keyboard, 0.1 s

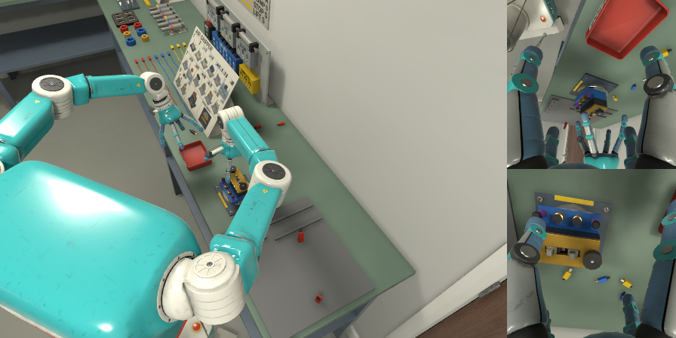R -46 926 775, 0 100 0, 16 0 99, 126, tips 0 -70 124, 92 0 112, 0 70 124, -91 0 113. L -228 889 868, 37 90 -25, -14 32 94, 126, tips 0 73 123, 73 0 123, 0 -73 123, -73 0 123. Base. Camera 1057, 2 77 63, 100 -3 0

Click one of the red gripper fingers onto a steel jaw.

-
